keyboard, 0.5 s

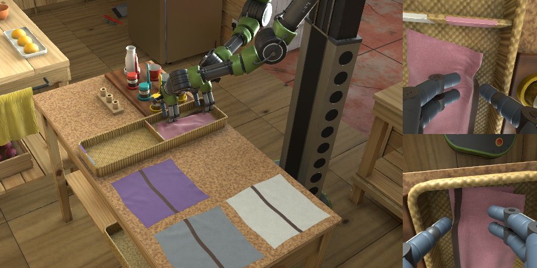R 42 1130 1635, 3 100 -4, 58 -5 -81, 45, tips 0 -31 146, 12 31 147, -12 30 147. L -97 1129 1556, -7 100 6, -55 -9 83, 23, tips 0 20 145, 12 -20 146, -12 -19 146. Base. Camera 1183, 2 61 79, 100 -3 0

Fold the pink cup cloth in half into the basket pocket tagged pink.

R> f5 w1 L> a1 f4 thumb 0 -1 0 index 0 0 1 middle 0 -1 1
